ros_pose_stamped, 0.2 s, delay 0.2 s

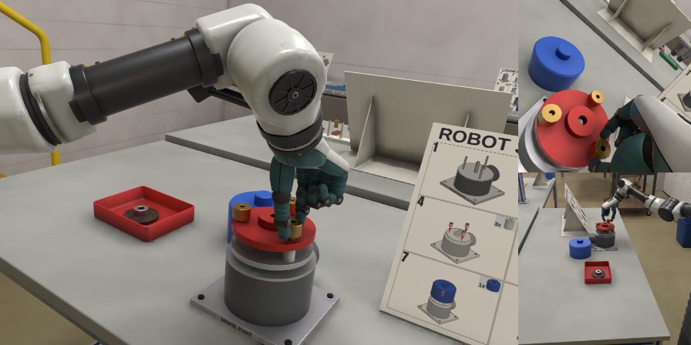R 500 -665 154, 0 0 -100, 100 9 0, 15, tips 15 26 124, 16 69 125, 6 43 74, -10 40 66, -21 39 60. Base. Camera 80 -902 387, 77 54 -33, 60 -80 8
pose: {position: {x: 0.5004, y: -0.6655, z: 0.1541}, orientation: {x: 0.673, y: 0.740, z: 0.000, w: 0.001}}
gripper: {position: 0.0151}
thumb: {thumb_x: 0.0153, thumb_y: 0.0260, thumb_z: 0.1244}
index: {index_x: 0.0155, index_y: 0.0688, index_z: 0.1254}
middle: {middle_x: 0.0062, middle_y: 0.0433, middle_z: 0.0739}
ring: {ring_x: -0.0104, ring_y: 0.0405, ring_z: 0.0656}
little: {little_x: -0.0211, little_y: 0.0387, little_z: 0.0598}
base: {forward: 0.0000, left: 0.0000, turn_left: 0.000}

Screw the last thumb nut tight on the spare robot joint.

pose: {position: {x: 0.5003, y: -0.6655, z: 0.1542}, orientation: {x: 0.673, y: 0.740, z: 0.000, w: 0.001}}
gripper: {position: 0.0000}
thumb: {thumb_x: 0.0153, thumb_y: 0.0351, thumb_z: 0.1227}
index: {index_x: 0.0156, index_y: 0.0599, index_z: 0.1234}
middle: {middle_x: 0.0062, middle_y: 0.0433, middle_z: 0.0719}
ring: {ring_x: -0.0104, ring_y: 0.0405, ring_z: 0.0636}
little: {little_x: -0.0211, little_y: 0.0397, little_z: 0.0578}
